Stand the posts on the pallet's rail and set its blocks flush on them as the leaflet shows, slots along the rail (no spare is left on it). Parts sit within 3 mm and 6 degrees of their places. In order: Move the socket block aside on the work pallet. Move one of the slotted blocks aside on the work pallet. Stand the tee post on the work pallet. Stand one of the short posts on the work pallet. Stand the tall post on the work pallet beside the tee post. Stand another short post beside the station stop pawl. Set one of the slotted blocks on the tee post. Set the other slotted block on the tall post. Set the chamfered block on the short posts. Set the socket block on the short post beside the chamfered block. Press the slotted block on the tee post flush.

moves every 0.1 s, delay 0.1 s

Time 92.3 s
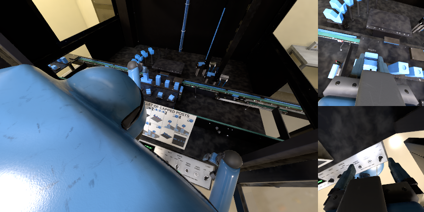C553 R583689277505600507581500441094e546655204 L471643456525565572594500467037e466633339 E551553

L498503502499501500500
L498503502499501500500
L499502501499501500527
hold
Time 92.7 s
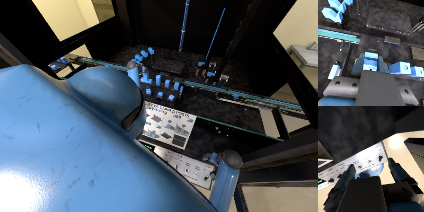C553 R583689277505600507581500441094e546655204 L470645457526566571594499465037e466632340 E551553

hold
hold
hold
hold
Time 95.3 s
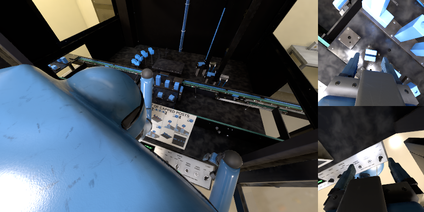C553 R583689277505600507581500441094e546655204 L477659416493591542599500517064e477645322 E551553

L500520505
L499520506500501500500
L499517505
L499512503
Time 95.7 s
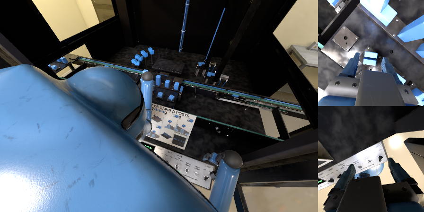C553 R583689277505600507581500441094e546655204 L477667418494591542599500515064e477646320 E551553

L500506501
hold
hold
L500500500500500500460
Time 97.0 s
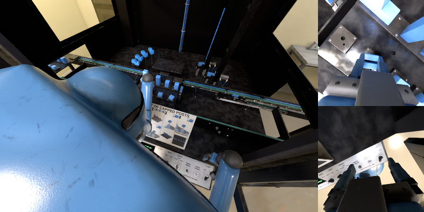C553 R583689277505600507581500441094e546655204 L477669418494591542599500515037e477646320 E551553

L500486500
L500490500
hold
hold
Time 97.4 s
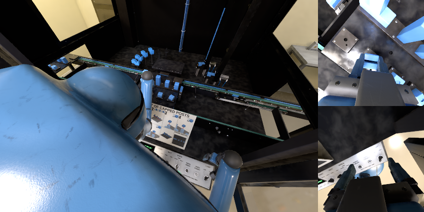C553 R583689277505600507581500441094e546655204 L477664418494591542599500515037e477645322 E551553

hold
L504493506500502500500
L510485513500505500500
L516477520500509500500
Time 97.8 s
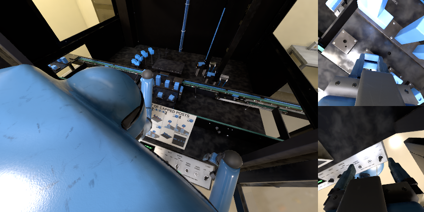C553 R583689277505600507581500441094e546655204 L478662420495591542599500513037e477645323 E551553

L520472526500513500500
L522469529500516500500
L522469528500517500500
L523470529500517500500
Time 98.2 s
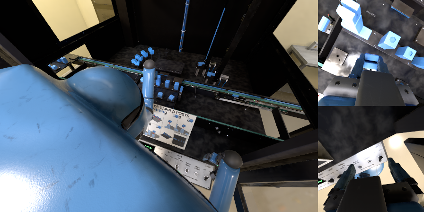C553 R583689277505600507581500441094e546655204 L488649433504591542599500489037e480634339 E551553

L523473529500516500500
L521482527501513500500
L518493523501510499500
L512504515500507499500
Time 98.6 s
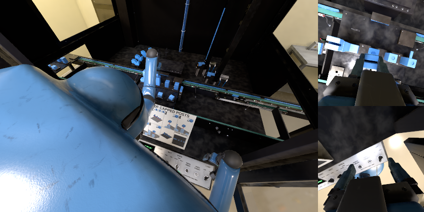C553 R583689277505600507581500441094e546655204 L497641444512591540596500471037e482625348 E551553

L505511507500504500500
L501509501
L500503499
hold
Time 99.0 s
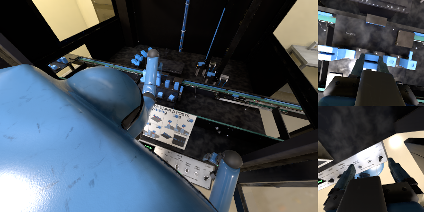C553 R583689277505600507581500441094e546655204 L499644447514591539594500466037e483622350 E551553

hold
L500504499501501500500
L501508499
L501508499
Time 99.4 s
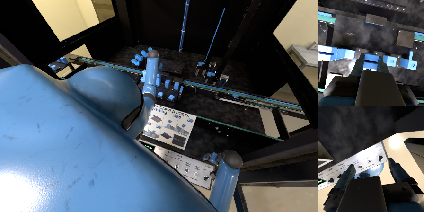C553 R583689277505600507581500441094e546655204 L499646446515590540594500465037e482622350 E551553

L500505499500500500527
hold
L500500500
hold
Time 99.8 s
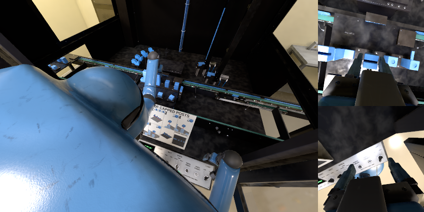C553 R583689277505600507581500441094e546655204 L500647446515590540594500465061e482624349 E551553

hold
hold
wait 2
L499489498
L499479494
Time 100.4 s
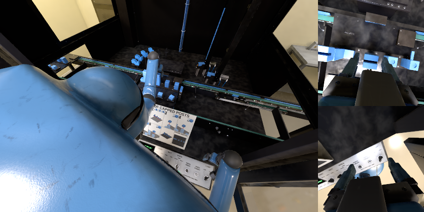C553 R583689277505600507581500441094e546655204 L500646446515590540594500465064e482623349 E551553

L504478485500501500500
L511484475499503500500
L518496465498506501500
L523508458498509501500
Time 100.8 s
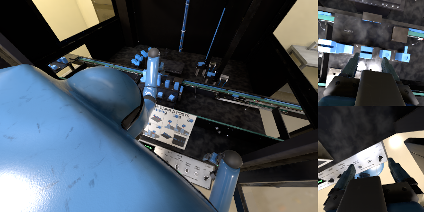C553 R583689277505600507581500441094e546655204 L504639436516591539592500461064e484627346 E551553

L526518455497510501500
L526522456497511501500
L525524457497512501500
L525524457497512502500
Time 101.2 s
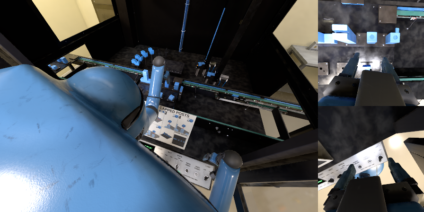C553 R583689277505600507581500441094e546655204 L514648417520592533584500446064e487638333 E551553

L525523459497510502500
L523522461497509501500
L519518469498507500500
L513512478499504500500
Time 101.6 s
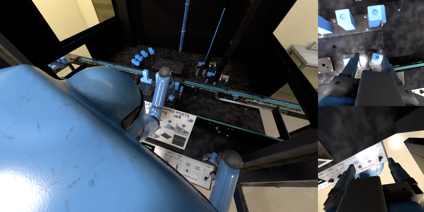C553 R583689277505600507581500441094e546655204 L524657401522594527576500435064e488645321 E551553

L507506489
hold
L500500500
hold
L500501500
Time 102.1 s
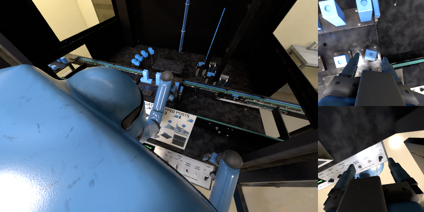C553 R583689277505600507581500441094e546655204 L526659398523594526576500435064e489646319 E551553

L501508500500501500500
L502515501500502500500
L503519502500502500500
L503520502499502500500
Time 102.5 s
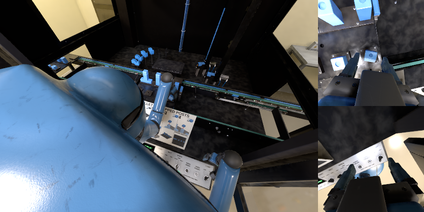C553 R583689277505600507581500441094e546655204 L527664398523594525574500433064e488646317 E551553

L502517502
L501512502
L500506500
hold
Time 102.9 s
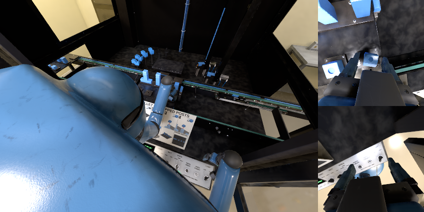C553 R583689277505600507581500441094e546655204 L527670399523594524573499432064e488647316 E551553

hold
L500500500501500500460
L500500500500500500460
L500500500500500500460
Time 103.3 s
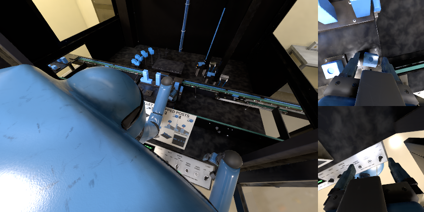C553 R583689277505600507581500441094e546655204 L527670399523594525573499432054e488647316 E551553

L500499500500500500460
L500499500500500500460
hold
L500499500
L500495500
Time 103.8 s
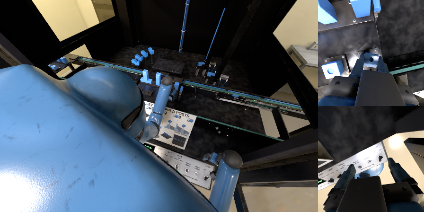C553 R583689277505600507581500441094e546655204 L527670399523594525573499432037e488647316 E551553

L500491500
L500488500
L500486500
L500491500
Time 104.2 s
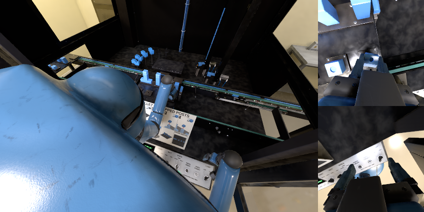C553 R583689277505600507581500441094e546655204 L527667399524594525573500432037e488647317 E551553

L500497500
hold
hold
L498495504500492500500
L497490509501484500500
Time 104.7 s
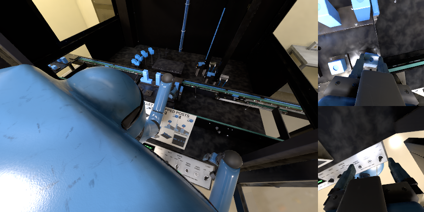C553 R583689277505600507581500441094e546655204 L527664399523594525575499433037e489646318 E551553

L497487512501482500500
L496488512501482499500
L496489512501481499500
L496488512501481500500
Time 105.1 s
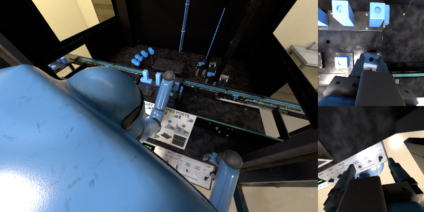C553 R583689277505600507581500441094e546655204 L526660404517594531588499453036e490644321 E551553

L496488512501482500500
L496490512501482500500
L497491512501481500500
L497491512501481500500
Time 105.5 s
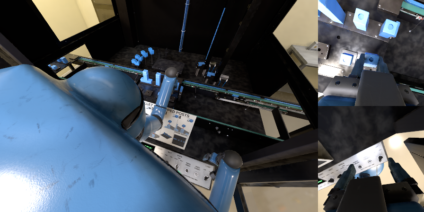C553 R583689277505600507581500441094e546655204 L524655410506593536599500483036e494641326 E551553

L496491513500482500500
L497492513500482500500
L497494512500482500500
L497494513500482500500
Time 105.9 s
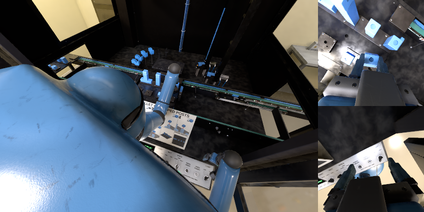C553 R583689277505600507581500441094e546655204 L523652415497593536600500508036e497637330 E551553

L497494513500482500500
L497495513500482500500
L497496513500481500500
L497496513500481500500
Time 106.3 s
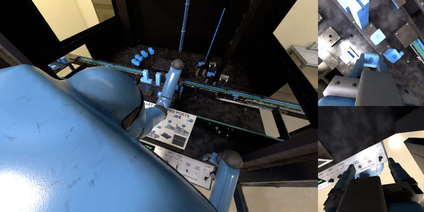C553 R583689277505600507581500441094e546655204 L522650421487593534593500536036e500632336 E551553

L498497513500482500500
L498498513500482500500
L497500513500482500500
L497501513500482499500
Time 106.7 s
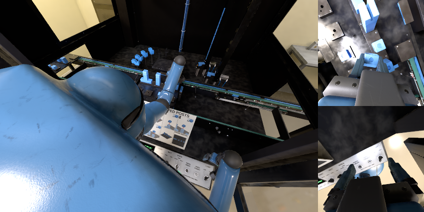C553 R583689277505600507581500441094e546655204 L521649426478593528579500561036e503624343 E551553

L498502513500482499500
L498503512500482500500
L498504512500482500500
L499504513500482499500
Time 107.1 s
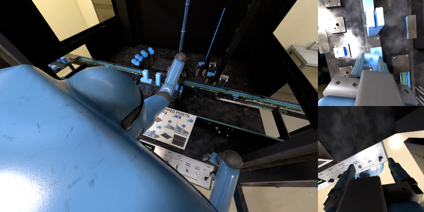C553 R583689277505600507581500441094e546655204 L520651433470593520557500582036e506612351 E551553

L499504513500483499500
L499504511500485499500
L499502506500491499500
hold
